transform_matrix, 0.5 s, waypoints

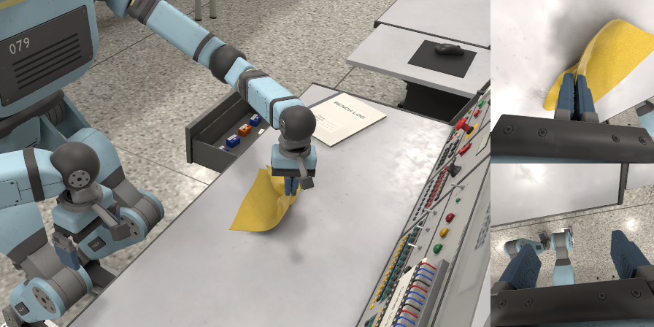R 537 -312 322, 0 0 -100, 0 -100 0, 94. L 737 107 243, 0 0 -100, -87 -50 0, 3. Camera 1088 -754 1021, -38 69 -61, 86 50 3
right matrix: 1.000 0.000 0.000 0.537 0.000 -1.000 0.000 -0.312 0.000 0.000 -1.000 0.322; gripper: 0.094
left matrix: 0.500 -0.866 0.003 0.737 -0.866 -0.500 -0.003 0.107 0.004 -0.001 -1.000 0.243; gripper: 0.003

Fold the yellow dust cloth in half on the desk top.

left matrix: 0.698 -0.716 -0.001 0.701 -0.716 -0.698 -0.001 0.064 0.000 0.001 -1.000 0.246; gripper: 0.005
